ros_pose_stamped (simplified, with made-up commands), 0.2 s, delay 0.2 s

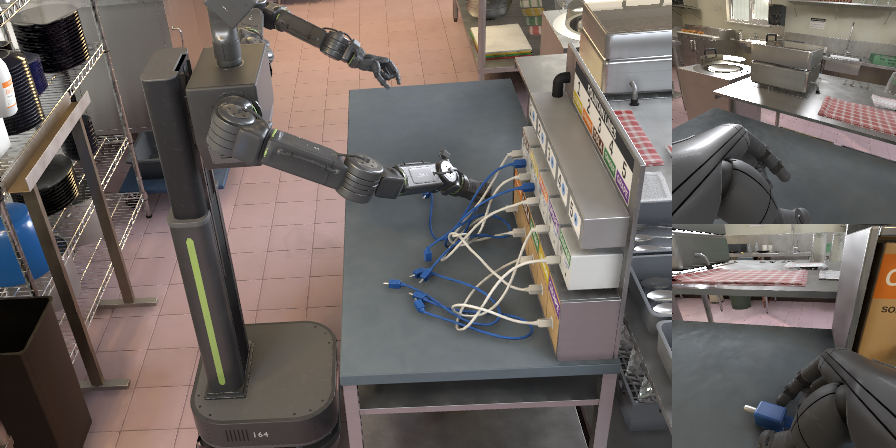R 664 56 16, 11 65 -76, 99 -17 -1, 14, tips 13 20 105, 13 58 106, 6 36 63, -8 33 55, -17 33 50. L 451 349 231, 46 -55 -69, -77 -64 0, 17, tips 13 -19 104, 13 -60 105, 6 -37 62, -8 -33 56, -18 -33 50. Base. Camera 409 -1797 1178, -6 83 -55, 100 2 -9
right_pose: {position: {x: 0.6636, y: 0.0564, z: 0.0164}, orientation: {x: -0.717, y: -0.603, z: -0.265, w: 0.227}}
right_gripper: {position: 0.0141}
right_thumb: {thumb_x: 0.0127, thumb_y: 0.0204, thumb_z: 0.1046}
right_index: {index_x: 0.0131, index_y: 0.0581, index_z: 0.1058}
right_middle: {middle_x: 0.0056, middle_y: 0.0362, middle_z: 0.0626}
right_ring: {ring_x: -0.0084, ring_y: 0.0334, ring_z: 0.0551}
right_little: {little_x: -0.0174, little_y: 0.0326, little_z: 0.0500}
left_pose: {position: {x: 0.4506, y: 0.3494, z: 0.2314}, orientation: {x: 0.834, y: -0.389, z: 0.355, w: 0.166}}
left_gripper: {position: 0.0169}
left_thumb: {thumb_x: 0.0128, thumb_y: -0.0187, thumb_z: 0.1044}
left_index: {index_x: 0.0125, index_y: -0.0597, index_z: 0.1054}
left_middle: {middle_x: 0.0055, middle_y: -0.0367, middle_z: 0.0625}
left_ring: {ring_x: -0.0082, ring_y: -0.0334, ring_z: 0.0557}
left_little: {little_x: -0.0181, little_y: -0.0330, little_z: 0.0499}
base: {forward: 0.0000, left: 0.0000, turn_left: 0.000}

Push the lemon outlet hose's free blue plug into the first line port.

right_pose: {position: {x: 0.6637, y: 0.0563, z: 0.0162}, orientation: {x: -0.717, y: -0.601, z: -0.267, w: 0.228}}
right_gripper: {position: 0.0063}
right_thumb: {thumb_x: 0.0126, thumb_y: 0.0254, thumb_z: 0.1046}
right_index: {index_x: 0.0131, index_y: 0.0521, index_z: 0.1058}
right_middle: {middle_x: 0.0055, middle_y: 0.0363, middle_z: 0.0622}
right_ring: {ring_x: -0.0085, ring_y: 0.0340, ring_z: 0.0556}
right_little: {little_x: -0.0177, little_y: 0.0325, little_z: 0.0500}
left_pose: {position: {x: 0.4506, y: 0.3496, z: 0.2313}, orientation: {x: 0.834, y: -0.389, z: 0.355, w: 0.166}}
left_gripper: {position: 0.0163}
left_thumb: {thumb_x: 0.0125, thumb_y: -0.0195, thumb_z: 0.1044}
left_index: {index_x: 0.0121, index_y: -0.0598, index_z: 0.1052}
left_middle: {middle_x: 0.0047, middle_y: -0.0363, middle_z: 0.0627}
left_ring: {ring_x: -0.0082, ring_y: -0.0334, ring_z: 0.0558}
left_little: {little_x: -0.0180, little_y: -0.0330, little_z: 0.0500}
base: {forward: 0.0000, left: 0.0002, turn_left: 0.000}
